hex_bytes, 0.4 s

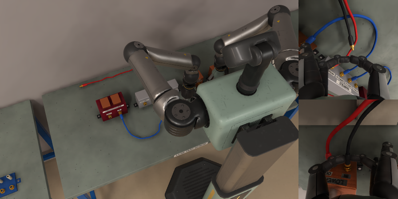R 368 1339 977, 14 99 6, -89 15 -44, 8, tips 0 -15 128, 23 89 140, 0 11 130, -23 77 145. L 153 1292 820, -3 100 1, -32 0 -95, 0, tips 0 11 129, 23 -94 136, 0 -3 128, -23 -88 140. Base. Camera 1372, -3 84 54, 100 4 0

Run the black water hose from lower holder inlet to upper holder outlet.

7BF7F67FE800800800FFF8008008008008008008008008008008008008028037FF800800800FFF80077E7AA8008418368008C477D80084C83C7FC8017FF
